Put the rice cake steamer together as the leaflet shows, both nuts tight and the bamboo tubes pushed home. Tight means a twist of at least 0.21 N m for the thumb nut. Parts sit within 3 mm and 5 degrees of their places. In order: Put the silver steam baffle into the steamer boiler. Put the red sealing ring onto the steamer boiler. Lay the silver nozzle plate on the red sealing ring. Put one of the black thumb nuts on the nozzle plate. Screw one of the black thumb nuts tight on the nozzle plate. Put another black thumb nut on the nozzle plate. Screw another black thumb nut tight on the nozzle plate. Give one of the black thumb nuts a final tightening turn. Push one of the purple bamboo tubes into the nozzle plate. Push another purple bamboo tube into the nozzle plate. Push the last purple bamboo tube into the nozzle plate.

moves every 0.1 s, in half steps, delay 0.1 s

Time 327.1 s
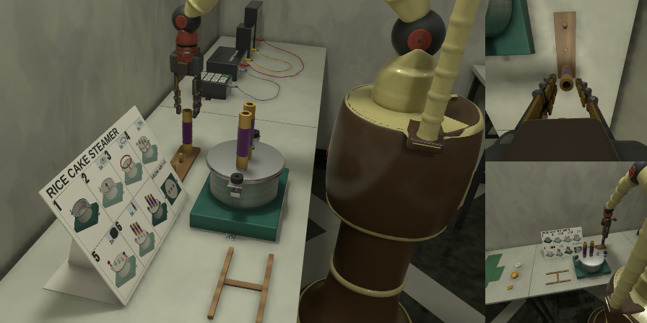C531 R463652570501600500401501516044e535507551

R503520501
R504510500
hold
hold
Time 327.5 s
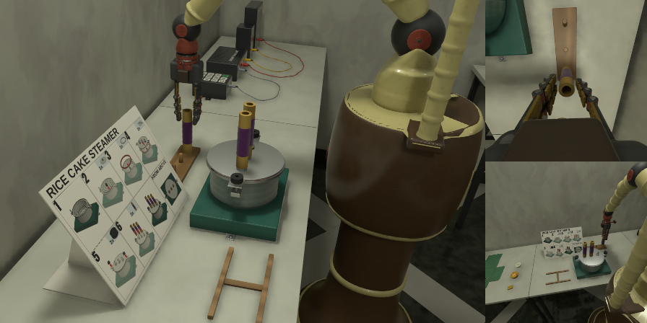C531 R463656570501600500401501516044e534509552

hold
hold
R503498501498500501460
R503498501498500501460
R503496501500500500460
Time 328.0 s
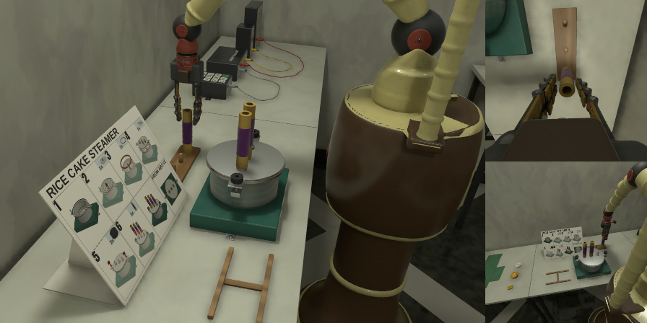C531 R463656570500600500401500516044e534509552

hold
R503496501500500500460
R503498501500500500466
hold
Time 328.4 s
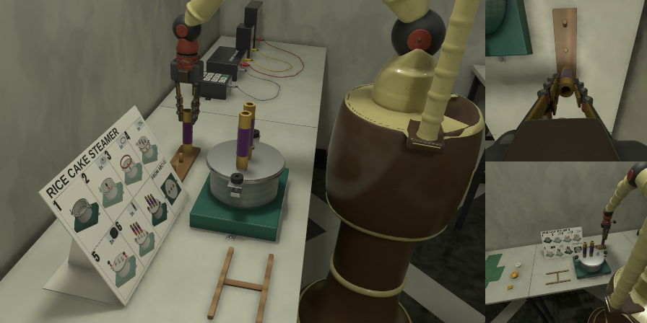C531 R463656570500600500401500516029e534509552

hold
hold
hold
hold
